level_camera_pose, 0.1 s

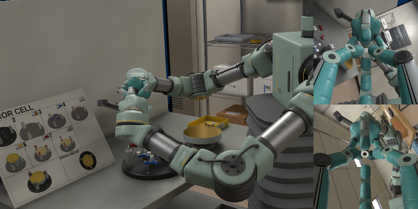R -86 352 1325, 2 0 -100, 92 38 2, 27, tips 0 -21 146, 18 11 147, -19 11 146. L -87 352 1293, -2 0 100, -13 -99 0, 9, tips 0 13 146, 11 -6 147, -11 -6 147. Base. Camera 647, -2 27 96, 100 6 0
R479588581502500400592538502027t500500500i500500500m500500500 L478588573498500600487401500009t500500500i500500500m500500500 B500500500

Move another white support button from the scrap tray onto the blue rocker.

R479588588502501400592538502027 L478588573498501600486401500000t500496498i493504497m508504496
